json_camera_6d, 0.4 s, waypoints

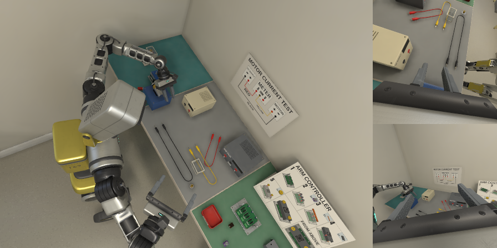R -29 214 804, 48 -69 55, 86 48 -15, 110. L -93 -149 1366, 20 83 51, -78 45 -42, 36. Base. Camera 2164, 22 -44 -87
{"right": {"position": [-0.029, 0.214, 0.804], "rotation": [0.158, -0.544, -0.824, 0.863, 0.481, -0.153], "gripper": 0.110}, "left": {"position": [-0.093, -0.149, 1.366], "rotation": [0.587, 0.315, -0.745, -0.783, 0.455, -0.425], "gripper": 0.036}, "base": [0.000, 0.000, 0.000]}

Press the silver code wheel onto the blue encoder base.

{"right": {"position": [-0.029, 0.214, 0.803], "rotation": [0.158, -0.544, -0.824, 0.863, 0.481, -0.153], "gripper": 0.110}, "left": {"position": [-0.046, -0.020, 1.311], "rotation": [0.629, 0.277, -0.727, -0.735, 0.517, -0.439], "gripper": 0.036}, "base": [0.000, 0.000, 0.000]}
